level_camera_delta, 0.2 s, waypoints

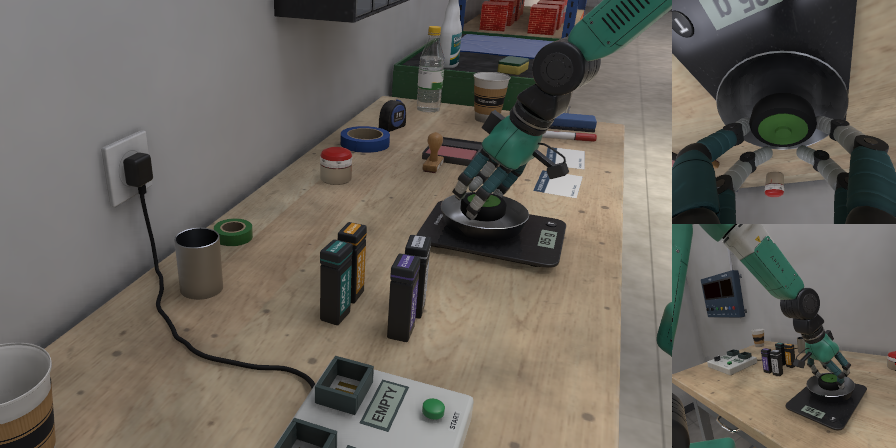R 233 415 942, -34 90 27, -63 0 -78, 66, tips 18 -41 147, 18 41 147, -18 22 144, -18 -22 144. Camera 484, 1 44 90, 100 -1 0

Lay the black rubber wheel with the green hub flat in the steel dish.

R501516500500500500485t500507500i500489500m500509502r500491502
